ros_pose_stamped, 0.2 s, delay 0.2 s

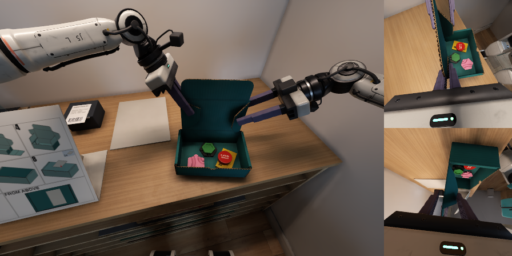R 497 -154 169, 6 84 -53, -100 8 2, 56. L 511 8 173, -6 -50 -87, -100 7 3, 8. Base. Head 0 49. Camera 148 0 496, 66 0 -75, 0 -100 0
right_pose: {position: {x: 0.4969, y: -0.1537, z: 0.1690}, orientation: {x: -0.589, y: 0.647, z: 0.333, w: 0.351}}
right_gripper: {position: 0.0562}
left_pose: {position: {x: 0.5113, y: 0.0079, z: 0.1728}, orientation: {x: 0.661, y: -0.705, z: 0.167, w: 0.197}}
left_gripper: {position: 0.0079}
base: {forward: 0.0000, left: 0.0000, turn_left: 0.000}
head: {pan: 0.001, tilt: 0.849}

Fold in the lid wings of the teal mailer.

right_pose: {position: {x: 0.4976, y: -0.1535, z: 0.1685}, orientation: {x: -0.587, y: 0.649, z: 0.333, w: 0.353}}
right_gripper: {position: 0.0043}
left_pose: {position: {x: 0.5106, y: 0.0072, z: 0.1730}, orientation: {x: 0.660, y: -0.706, z: 0.167, w: 0.198}}
left_gripper: {position: 0.0002}
base: {forward: 0.0002, left: 0.0001, turn_left: 0.000}
